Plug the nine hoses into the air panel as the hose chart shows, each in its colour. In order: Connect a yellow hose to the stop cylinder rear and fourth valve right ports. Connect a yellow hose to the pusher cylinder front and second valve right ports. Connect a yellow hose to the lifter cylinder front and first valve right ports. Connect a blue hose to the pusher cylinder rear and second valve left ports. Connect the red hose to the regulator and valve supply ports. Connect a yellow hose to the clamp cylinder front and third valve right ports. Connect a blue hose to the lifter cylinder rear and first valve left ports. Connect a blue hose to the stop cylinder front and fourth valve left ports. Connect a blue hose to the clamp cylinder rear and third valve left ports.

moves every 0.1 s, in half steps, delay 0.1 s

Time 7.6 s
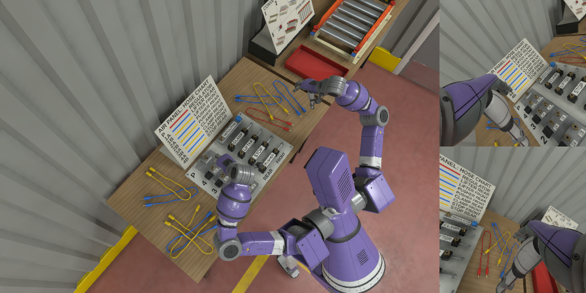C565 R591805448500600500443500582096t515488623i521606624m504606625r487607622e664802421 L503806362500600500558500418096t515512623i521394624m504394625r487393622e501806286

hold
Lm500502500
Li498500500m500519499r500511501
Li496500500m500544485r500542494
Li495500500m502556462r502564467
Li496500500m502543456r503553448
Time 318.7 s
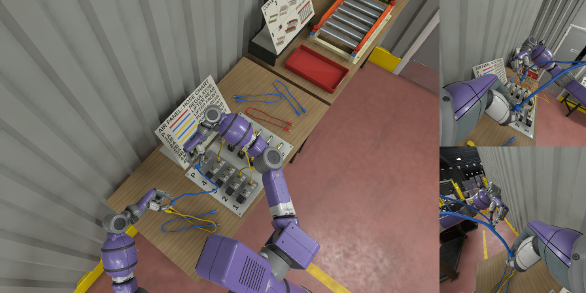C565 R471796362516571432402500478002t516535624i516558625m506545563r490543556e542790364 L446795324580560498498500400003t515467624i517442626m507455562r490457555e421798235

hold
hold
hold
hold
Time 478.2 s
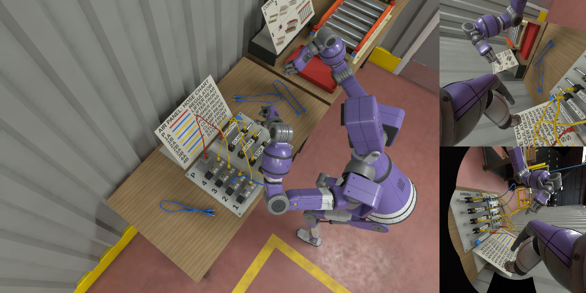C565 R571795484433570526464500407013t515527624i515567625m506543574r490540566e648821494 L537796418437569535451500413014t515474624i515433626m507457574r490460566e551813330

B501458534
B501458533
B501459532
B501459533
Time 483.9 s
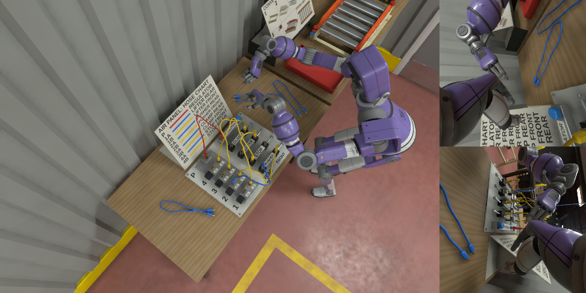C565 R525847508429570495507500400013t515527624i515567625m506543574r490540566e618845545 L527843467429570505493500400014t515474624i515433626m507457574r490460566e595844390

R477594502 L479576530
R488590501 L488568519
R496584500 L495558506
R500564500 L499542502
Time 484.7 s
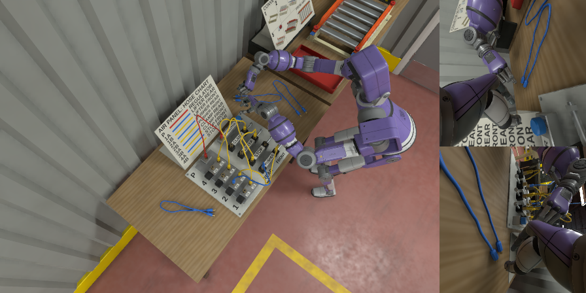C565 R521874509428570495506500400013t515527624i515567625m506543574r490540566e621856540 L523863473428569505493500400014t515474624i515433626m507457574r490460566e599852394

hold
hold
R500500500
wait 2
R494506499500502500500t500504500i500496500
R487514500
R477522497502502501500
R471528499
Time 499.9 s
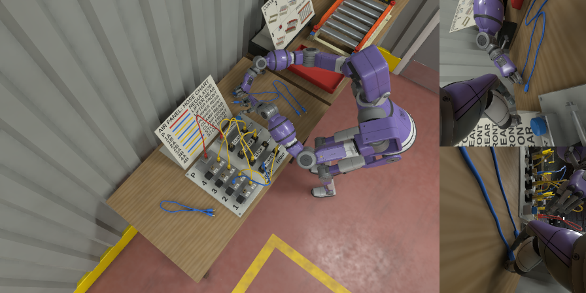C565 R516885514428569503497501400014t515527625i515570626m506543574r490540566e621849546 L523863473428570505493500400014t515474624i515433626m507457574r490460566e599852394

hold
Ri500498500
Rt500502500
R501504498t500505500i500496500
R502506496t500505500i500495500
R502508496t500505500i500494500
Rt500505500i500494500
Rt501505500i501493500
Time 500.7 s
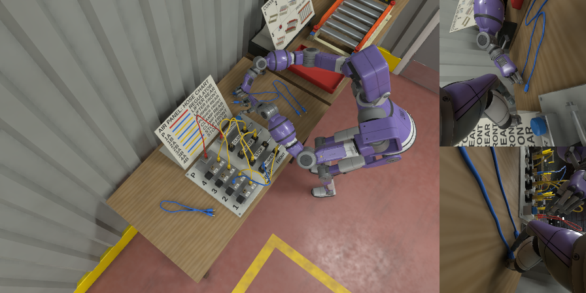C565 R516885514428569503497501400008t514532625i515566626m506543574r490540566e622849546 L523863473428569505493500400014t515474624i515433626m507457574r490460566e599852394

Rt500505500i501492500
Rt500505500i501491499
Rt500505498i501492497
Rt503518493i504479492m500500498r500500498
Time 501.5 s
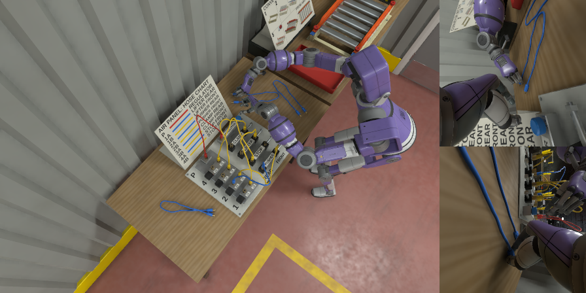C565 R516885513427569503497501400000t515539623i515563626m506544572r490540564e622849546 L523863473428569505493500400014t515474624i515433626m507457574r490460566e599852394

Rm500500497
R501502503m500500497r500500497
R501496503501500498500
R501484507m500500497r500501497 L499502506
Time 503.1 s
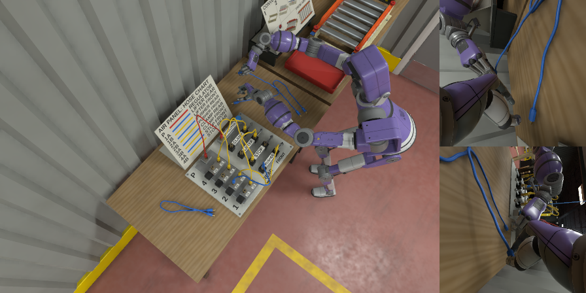C565 R524865537428569496506500400001t515536624i515561626m506545563r490543556e626839555 L520874501428570505493500400014t515474624i515433626m507457574r490460566e597844417

hold
hold
hold
hold
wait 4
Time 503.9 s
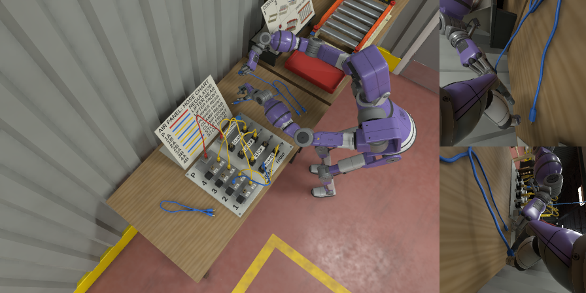C565 R524865537428569496506500400001t516536624i515561626m506545563r490543556e626839555 L520874501428569505493500400014t515474624i515433626m507457574r490460566e597844417

hold
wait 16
Rt501516495
hold
hold
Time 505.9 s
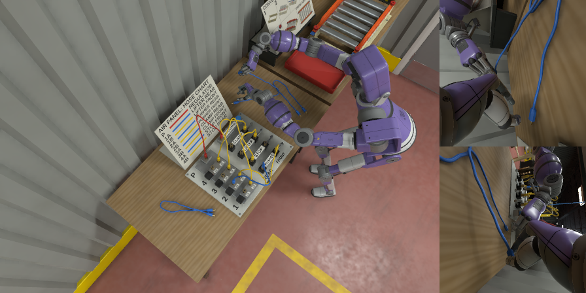C565 R524865537428569496506500400001t515537624i515561626m506545563r490543556e626839555 L520874501428569505493500400014t515474624i515433626m507457574r490460566e597844417

hold
hold
hold
hold
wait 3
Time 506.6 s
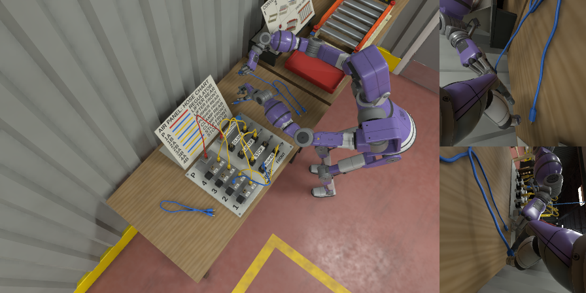C565 R524865537428569496506500400001t515537624i515561626m506545563r490543556e626839555 L520874501428569505493500400014t515474624i515433626m507457574r490460566e597844417

L497504501500496500500
L496508500500490500500e498494504
L495514497498480499500e499490506
L490518493497470501500e500490513
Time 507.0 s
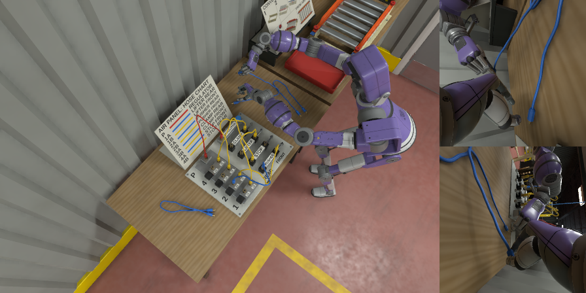C565 R524865537428569496506500400001t515537624i515561626m506545563r490543556e626839555 L520875501428570502498500400014t515474624i515433626m507457574r490460566e597843418

L491522496497466501500e503490521
L491524496497468501500e504492524
L493522496500476500500e505494522
L496524496500484500500e505498518
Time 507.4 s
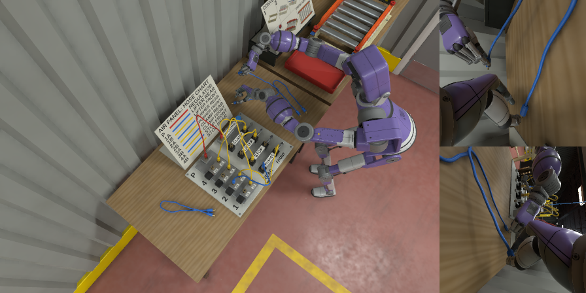C565 R524866537428569496506500400001t515537624i515561626m506545563r490543556e626839555 L518880499430569484520498402014t515474624i515433626m507457574r490460566e597841421

L496524498500492500500e505500512
L498526499e503502508
L500518500e498498504
L500512500e499496502
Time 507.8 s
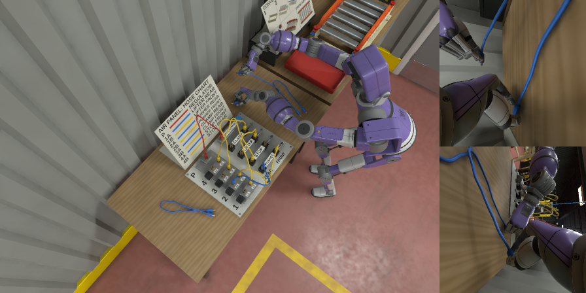C565 R524866537428569496506500400001t515537624i515561626m506545563r490543556e626839555 L517885498431569480526498403014t515474624i515433626m507457574r490460566e598841424

hold
hold
hold
hold
hold
hold
Li501500500
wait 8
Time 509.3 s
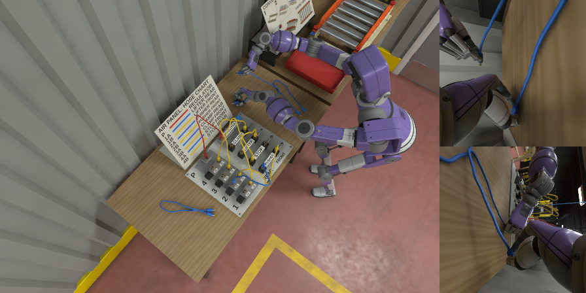C565 R524865537428569496506500400001t515537624i515561626m506545563r490543556e626839555 L517886498430569481525499403014t515474624i515433625m507457574r490460566e598840424

L503504499t500498500i500502500
L503502499t500496500i500505500
hold
Lt501496500i501506500e496492500
Lt500496500i501506500
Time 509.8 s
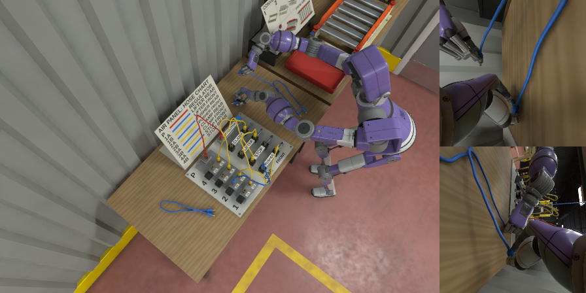C565 R524865537428569496506500400001t515537624i515561626m506545563r490543556e626839555 L517885498430569481525499403009t515470624i515436626m507457574r490460566e598841424

Li501507500
Lt500497500i501507499
Lt500496500i501508499
Lt500499500i501505499
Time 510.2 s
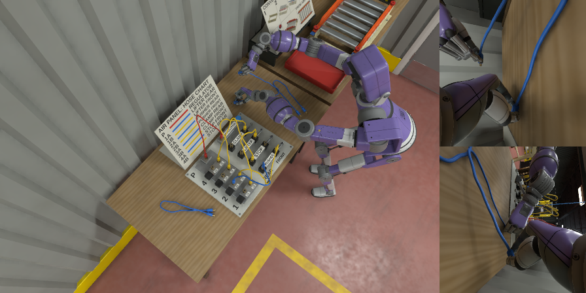C565 R524865537428569496506500400001t515537624i515561626m506545563r490543556e626839555 L517885499430569481525499403004t515467624i515440626m507457574r490460566e598839424

Lt502487496i503516495m500500499r500500498
Rt503515494 Lt503475489i505528487m500500497r500500497
Lt504466483i507535480
Lt504468484m500500497r500500497
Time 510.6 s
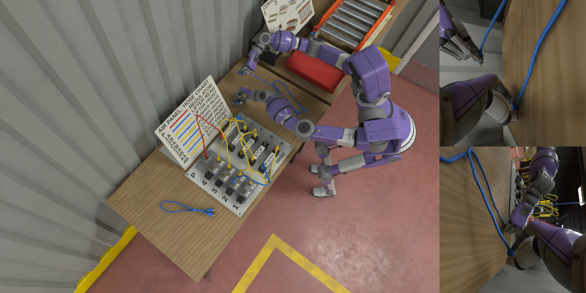C565 R524865537428569496506500400001t515537624i515561626m506545563r490543556e626839555 L517885499430569481525499403001t515465624i516442626m507457572r490460564e598839424

Li507536480m500500497r500500497
Lt504468485m500500497
Lm500500497r500500497
hold
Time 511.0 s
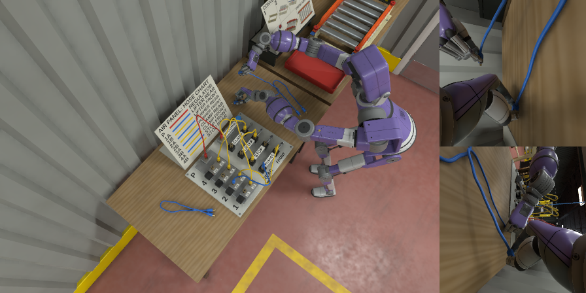C565 R524865537428569496506500400001t515537624i515561626m506545563r490543556e626839555 L517885498430569481525499403001t515465624i516442626m507456569r490460561e598839424

Lm500500497r500499497
hold
hold
Lm500500497r500499498
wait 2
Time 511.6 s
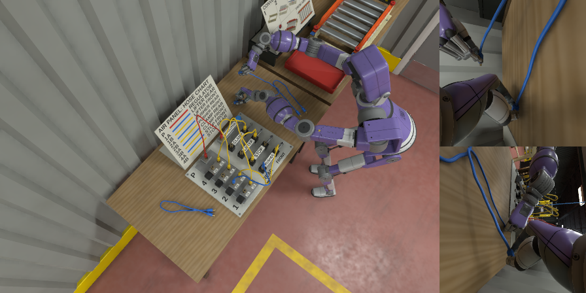C565 R524865537428569496506500400001t515537624i515561626m506545563r490543556e626839555 L517885498430569481525499403001t515465624i516442626m507456564r490458557e598839424

Lm500499499r500499499
hold
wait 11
R498494499 L501496498
R498488499 L501490498
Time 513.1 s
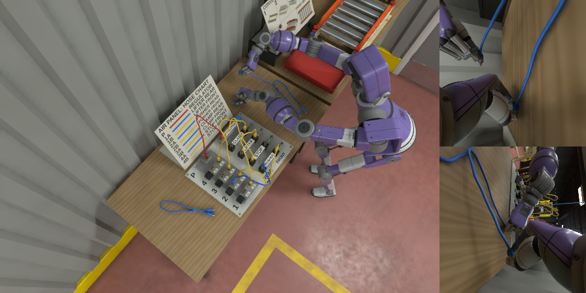C565 R524865537428569496506500400001t516537624i515561626m506545563r490543556e626839555 L518885498430569481525499403001t515465624i516442626m507455563r490457556e598839424

R500476500 L500476500502500501500t505470486i507532483e489478490
R502466501 L500466500t504478491i505525489m500499499r500499499
R504456493500502496500 L501452494504500497500t502485495i503518493
R505452485500504491500 L505446485504500493500
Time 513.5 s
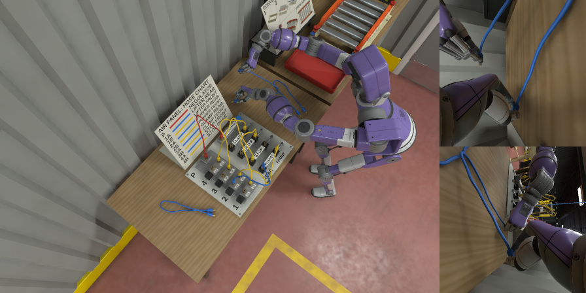C565 R524860536428569496506500400001t516537624i515561626m506545563r490543556e626837556 L518880498430569481525499403002t516465624i516442626m507455562r490457555e596836422

R509448473500506487500 L509438469504498487500r500500501e478456454
R510448462498508481500t501514495i503481493 L514438458504496482500e478448445
R513448451499512475500e484464497 L519438444507494477500t502480493i504521492e483456436
R516450441499514470500 L522438433510492471500t503477491i505525489m500501501e486464429
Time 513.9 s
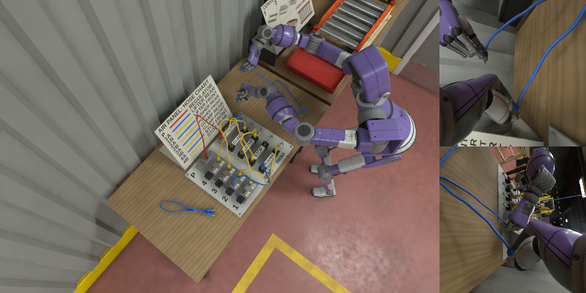C565 R527849530436577499500499400001t515537624i515561626m506545563r490543556e624832556 L520868491438576482527500404003t516466624i516442626m507454562r490456556e592828413

R518454437498516468500t502516494i504480492 L524440425511492470500t503474489i505528487e492470427
R517454435496516467500t501515495i503481493 L525440423510492467500t504471487i503531484e497472429
R517454435496516467500t502518494i504478492 L525440423510492467500t505468485i506533482e499468435
R517456435495514464500t502517494i503480492 L525440423511492468500t505467484i507535481e501478438
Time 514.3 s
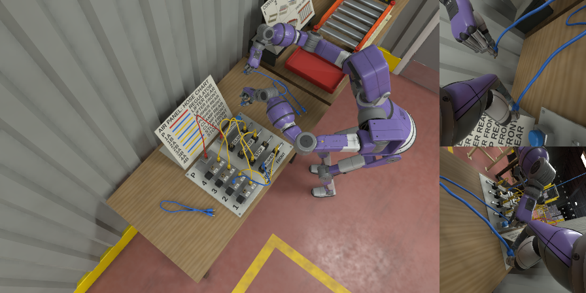C565 R531840517456590504489499401001t515536624i516561626m506545563r490543556e618824553 L526855476457589486533501406002t515466624i516442626m507455563r490456556e590822398

R517454435494514466500 L524438420511492468500e506488443
R518454433493516465500t502515495i502482493 L524438420511492468500t505467484e509486446
R517456435492516467500 L524440420512492466500e510478449
R516458436492516467500t503516495 L526442421514492467500
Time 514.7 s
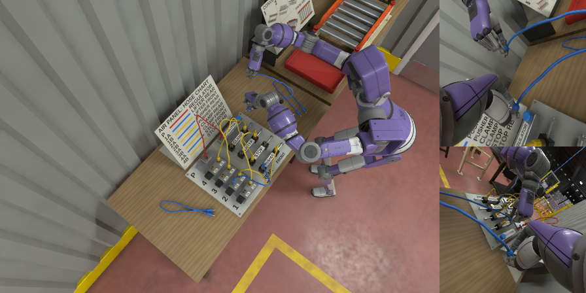C565 R535831503480598503477499403001t515536624i516560626m506545563r490543556e610817545 L532843460478597492538501408001t515465624i516442626m507455563r490456556e591818385

R517456435492516467500i503483494 L525440418514490467500
R517456435490516466500 L525440418513492469500
R518458437489516468500 L523442422513492469500
R518456437486516469500 L524440420515492470500
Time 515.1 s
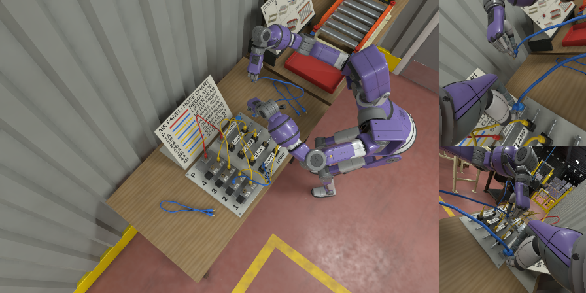C565 R540822489504600497466499406001t515536624i517561626m506545563r490543556e604811535 L538831443501600501544501410001t515465624i516442626m507455563r490456556e594814375

R518456437486516469500 L526442421515492470500
R518458437486516469500 L525442418515492470500e518478464
R518458437486516471500 L524444420515492470500e520472465
R519460438484516470500 L525442418517492470500t505470486i506532483e519474467
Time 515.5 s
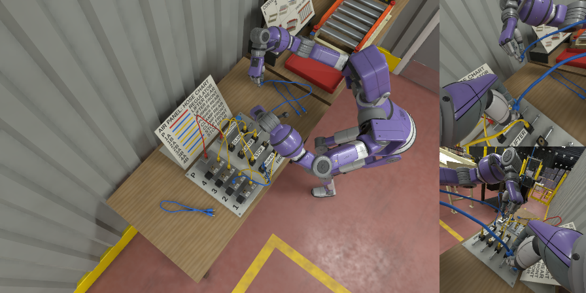C565 R544812476526596486455499411001t515536624i517561626m506545563r490543556e600805526 L544818427522597513549501413001t515465624i516442626m507455563r490456556e597810367

R518460440483516471500 L526444421517492470500t505469485i506533482e518482473
R518460440480516472500t504518494i502481493 L525446423517492470500t505467484i507535481e512482479
R518460440480516472500t504516494i502483493 L525446423517492470500e515478483
R517466444482514473500t504518494i502481493 L525450427515492474500
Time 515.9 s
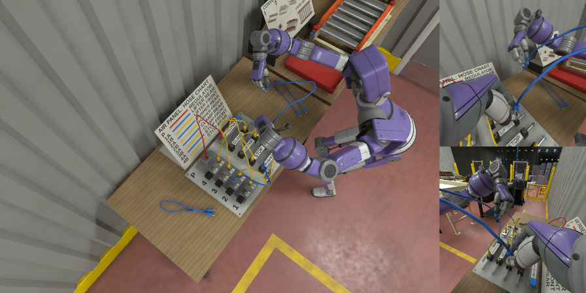C565 R549803462542586470444499417001t515536624i517561626m506545563r490543556e598803520 L550806411540588527554501416001t515465624i516442626m507455563r490456556e601806361

R515470452485512477500t504516494i502483493 L521458439513494478500
R512474461486510482500 L517466453512496481500
R508482475490508488500 L512476466508498488500t505470486i507532483
R506488483495506493500 L507484477504498493500t504477491i505525489m500499499r500500499
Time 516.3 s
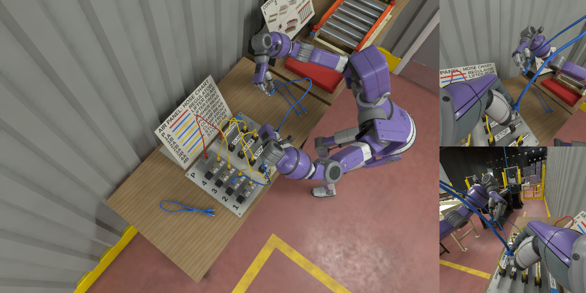C565 R552797452552574458437499422001t516536624i517561626m506545563r490543556e597804517 L555797399551577537558500419001t515465624i516442626m507455563r490456556e603802358

L504492488t503485495i503518493
R502498496499500497500 L501498498501500498500
R500500500 Lt502484495
Lr500500501
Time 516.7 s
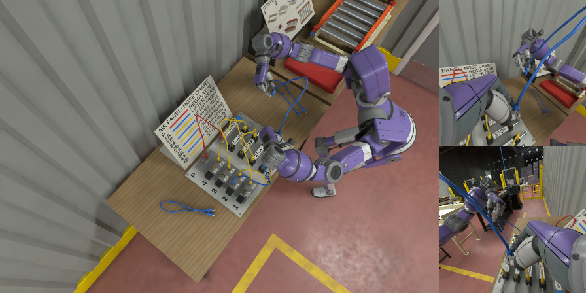C565 R553795450553572456436500423001t517536624i517561626m506545563r490543556e596804517 L556795397553576538559500419003t517466624i516442626m507454562r490456555e603801357

hold
hold
hold
hold
hold
